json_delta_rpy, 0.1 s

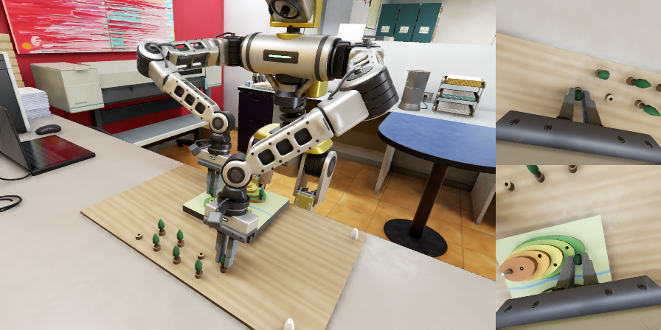R 355 -57 68, 21 0 -98, 0 -100 0, 15. L 530 127 44, 20 0 -98, 0 -100 0, 15. Base. Camera 894 417 496, -76 -50 -43, -56 82 4

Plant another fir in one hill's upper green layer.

{"right": {"grip": 0.23}, "left": {"position": {"x": -0.1, "y": 0.0, "z": 4.9}, "grip": 0.07}}
